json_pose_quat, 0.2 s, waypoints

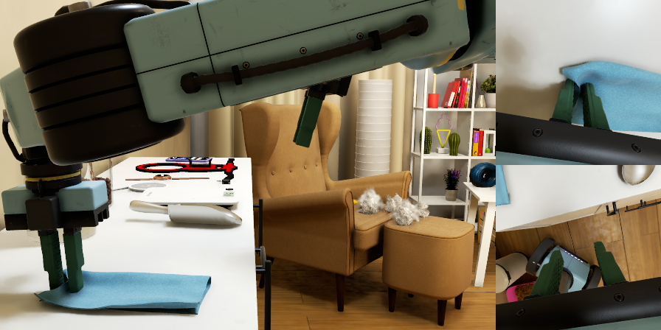R 408 33 996, 17 20 -97, 70 -72 -3, 43. L 493 383 833, -5 -5 -100, -77 -63 7, 14. Camera -109 669 1069, 70 -70 -14, -71 -71 0
{"right": {"position": [0.408, 0.033, 0.996], "rotation": [0.061, -0.919, -0.372, -0.116], "gripper": 0.043}, "left": {"position": [0.493, 0.383, 0.833], "rotation": [0.035, 0.904, -0.426, -0.012], "gripper": 0.014}}

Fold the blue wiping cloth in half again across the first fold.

{"right": {"position": [0.408, 0.034, 0.996], "rotation": [0.060, -0.919, -0.372, -0.115]}, "left": {"position": [0.489, 0.380, 0.828], "rotation": [0.043, 0.903, -0.427, -0.017], "gripper": 0.004}}
